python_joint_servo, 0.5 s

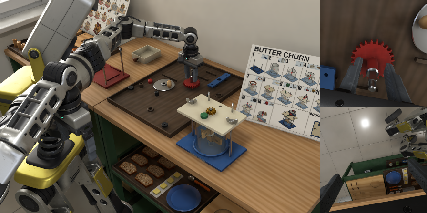R joints 117 56 -70 130 -49 111 -162, 250 -198 332, 0 0 -100, -91 41 0, 110. L joints 106 96 -119 78 91 -78 47, 298 628 55, 0 0 -100, -91 43 1, 37. Torso joints 435. Base. Camera 756 -806 970, -33 75 -58, 93 35 -7
right.servo_j([2.041, 0.985, -1.214, 2.266, -0.848, 1.932, -2.825])
right.gripper.move(0.110)
left.servo_j([1.857, 1.683, -2.070, 1.358, 1.581, -1.358, 0.814])
left.gripper.move(0.037)
torso.move(0.435)
base.move(0.000, 0.000, 0.000)

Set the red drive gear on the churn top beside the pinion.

left.servo_j([1.855, 1.686, -2.071, 1.363, 1.580, -1.353, 0.817])
left.gripper.move(0.033)
